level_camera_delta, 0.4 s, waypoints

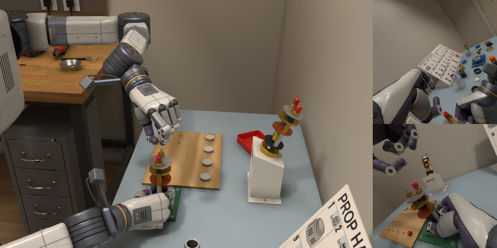R -58 611 744, 15 36 92, 99 -12 -11, 7, tips 22 32 123, 17 63 125, 6 44 69, -10 41 61, -21 40 55. L -50 459 707, 28 89 -37, -48 46 74, 10, tips 18 -29 106, 18 -66 108, 6 -44 74, -10 -40 66, -21 -39 60. Base. Camera 1475, 0 50 87, 100 -1 0

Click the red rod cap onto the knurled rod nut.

R499513501498500503493t495507498i500492497m500499499r500500499l500500500 L501503496497500502501t500501500i500499500m500500499r500500499l500500500 B500500500
